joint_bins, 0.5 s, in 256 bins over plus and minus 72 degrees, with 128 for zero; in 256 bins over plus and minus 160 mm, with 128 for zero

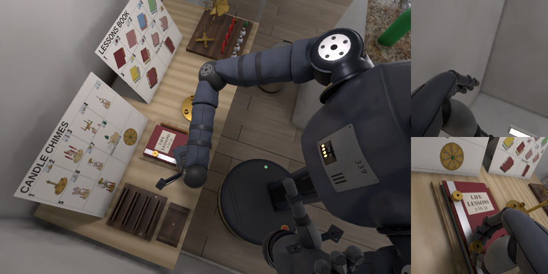R joints 54 26 -88 95 38 -112 149, 462 -166 52, 0 1 -100, 18 -98 -1, 14, tips 13 32 123, 23 61 124, 6 61 124, -10 42 56, -22 41 51. L joints 8 7 -24 140 15 25 51, 318 82 620, 16 -70 70, -3 -71 -70, 96, tips 15 12 123, 21 -106 124, 4 -106 125, -13 -107 122, -28 -104 102. Torso joints 791. Camera 462 65 898, -12 -35 -93, -98 20 6

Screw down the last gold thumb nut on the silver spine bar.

136 137 111 144 117 144 105 61 124 110 133 129 136 130 128 136 130 128 128 128 128 128 128 128 128 128 128 128 128 128 255 128 128 128 128 128 128 128 128 128 128 128 128 128 128 128 128
